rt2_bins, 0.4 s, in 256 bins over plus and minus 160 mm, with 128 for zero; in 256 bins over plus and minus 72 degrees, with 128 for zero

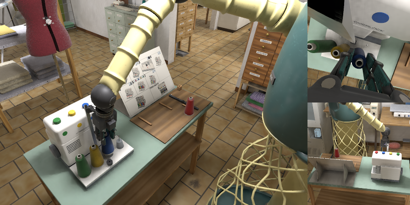R 780 189 153, 17 -8 -98, -42 -91 0, 35. Camera 402 705 794, 24 -76 -61, -95 -30 0

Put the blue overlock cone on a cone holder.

0 128 129 122 128 128 128 193
